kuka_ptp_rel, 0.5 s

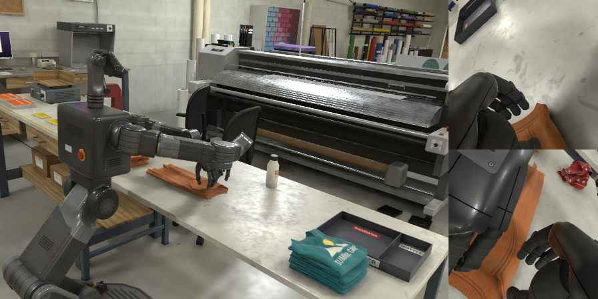R joints 82 47 -86 74 118 -68 -68, 529 -230 66, 0 -1 -100, 6 100 -1, 39, tips 15 20 124, 21 74 126, 4 74 125, -12 74 122, -28 77 109. L joints 79 -6 -88 74 80 -53 -7, 407 -230 62, 0 0 -100, -8 100 0, 40, tips 15 -19 124, 21 -74 125, 4 -74 125, -12 -75 122, -27 -77 109. Torso joints 282. Base. Camera -809 -1375 778, 72 62 -31, 66 -75 6

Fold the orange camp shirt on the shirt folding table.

R: PTP_REL {A1 -2.09, A2 -0.35, A3 0.11, A4 -0.65, A5 -0.48, A6 1.38, A7 -1.28}
R: GRIP(39.6)
L: PTP_REL {A1 -1.67, A2 -0.43, A3 -0.61, A4 -1.34, A5 -0.60, A6 1.21, A7 -1.34}
L: GRIP(39.8)
